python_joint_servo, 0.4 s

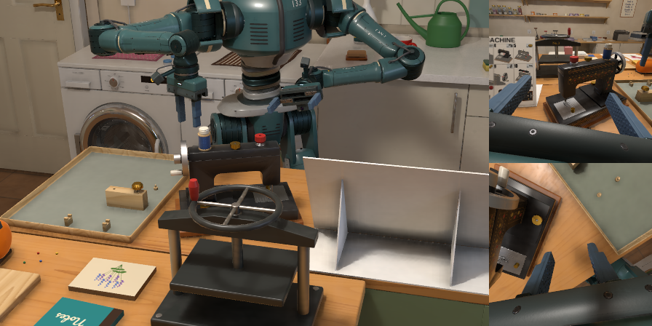R joints 91 77 -85 115 -87 95 -79, 388 -356 224, 0 0 -100, -89 -46 0, 50. L joints 65 27 -102 127 -30 -63 -99, 413 -74 230, 76 -64 -6, -64 -74 -21, 110. Torso joints 485. Base. Camera 2088 -742 888, -87 27 -42, 31 95 -3
right.servo_j([1.587, 1.338, -1.481, 2.007, -1.524, 1.662, -1.378])
right.gripper.move(0.050)
left.servo_j([1.132, 0.479, -1.778, 2.213, -0.531, -1.094, -1.729])
left.gripper.move(0.110)
torso.move(0.485)
base.move(0.000, 0.000, 0.000)

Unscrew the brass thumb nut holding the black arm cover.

right.servo_j([1.617, 1.213, -1.464, 1.896, -1.508, 1.707, -1.054])
right.gripper.move(0.056)
left.servo_j([1.122, 0.479, -1.784, 2.204, -0.547, -1.088, -1.721])
torso.move(0.490)
